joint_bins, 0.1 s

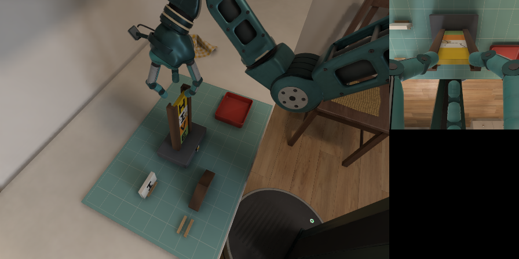R joints -10 29 101 38 -107 132, 509 140 277, 0 0 -100, -23 -97 0, 48, tips 0 -33 152, 28 16 152, -28 16 153. Torso joints 798. Camera 216 394 664, 37 -41 -83, -74 -67 1

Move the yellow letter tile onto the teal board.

128 126 127 128 130 127 84 128 128 128 128 128 128 128 128 128 128
